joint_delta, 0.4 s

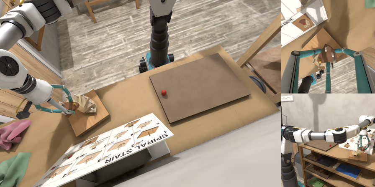R joints 104 67 -85 61 -95 101 -49, 588 -559 123, 0 -2 -100, -74 -68 2, 50, tips 0 -32 199, 27 16 199, -27 16 199. Torso joints 259. Base. Camera 828 -222 621, -44 -2 -90, 16 98 -10

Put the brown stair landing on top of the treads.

R500499500497500500498503t500499500i501500500m499500500 B500500500
